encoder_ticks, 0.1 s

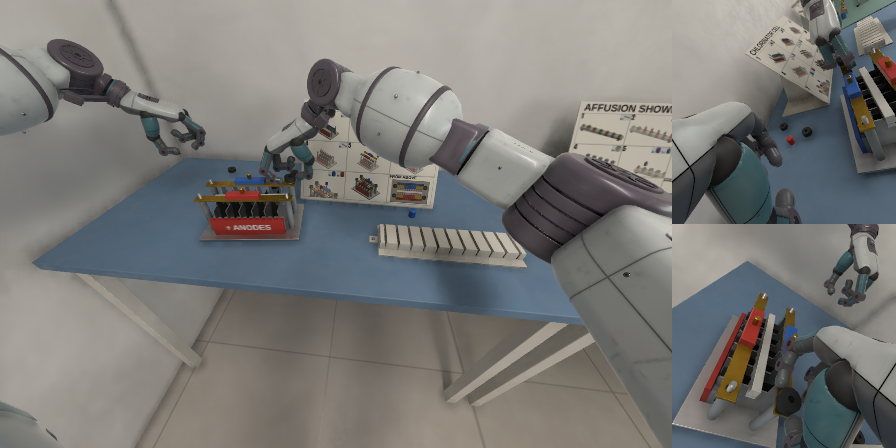R joints 123 -1 -76 71 100 -70 -31, 709 343 112, 0 0 -100, -18 98 0, 12, tips 11 35 133, 40 81 135, 9 55 88. L joints 4 98 34 76 135 -68 -61, 689 672 153, 11 -10 -99, -70 70 -14, 18, tips 25 -32 134, 25 -85 135, 9 -55 92. Torso joints 282. Camera 256 31 420, 71 28 -65, 37 -93 0
3443,2032,1181,2855,3187,1255,1701,12,11,35,133,40,81,135,9,55,88,2095,3166,2431,2911,3582,1277,1350,18,25,-32,134,25,-85,135,9,-55,92,282

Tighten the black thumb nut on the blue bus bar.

3443,2032,1181,2855,3187,1255,1701,4,10,42,132,40,74,134,9,55,88,2096,3166,2431,2911,3582,1277,1351,18,25,-32,134,25,-86,135,9,-55,93,282
